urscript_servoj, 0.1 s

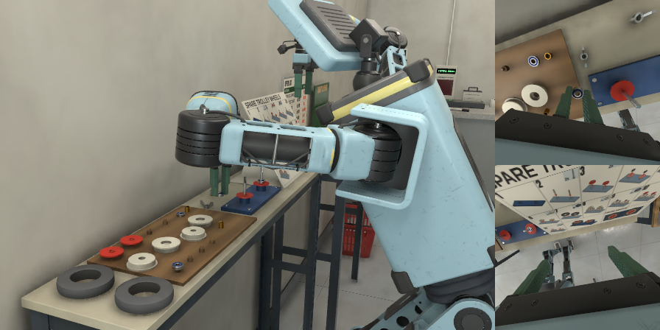R joints 17 129 44 113 -44 96 -135, 365 -300 285, 0 0 -100, 0 -100 0, 110. L joints 125 34 -90 111 -84 91 -133, 459 122 59, 1 0 -100, -50 -86 0, 21. Torso joints 381. Base. Camera -41 1190 421, 36 -90 -24, -93 -38 2
servoj([0.2970, 2.2434, 0.7632, 1.9724, -0.7758, 1.6829, -2.3570]) # right
rq_move(0) # right
servoj([2.1843, 0.5981, -1.5678, 1.9400, -1.4723, 1.5950, -2.3256]) # left
rq_move(207) # left
set_torso([0.381])
set_base([0.000, 0.000, 0.0000])

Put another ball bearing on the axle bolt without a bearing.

servoj([2.2371, 0.4831, -1.5458, 1.9246, -1.4073, 1.6124, -2.2218]) # left
rq_move(254) # left
set_base([0.000, 0.000, 0.0001])
